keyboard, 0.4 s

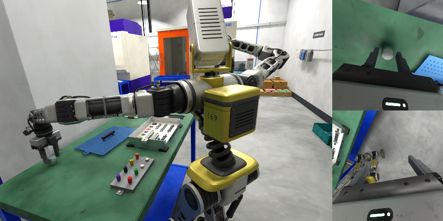R 353 156 1071, 0 100 0, 87 0 50, 110. L -565 438 696, -1 100 0, 33 0 94, 48. Base. Camera 478, -2 32 95, 100 5 0

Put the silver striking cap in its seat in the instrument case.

L> f1 x40
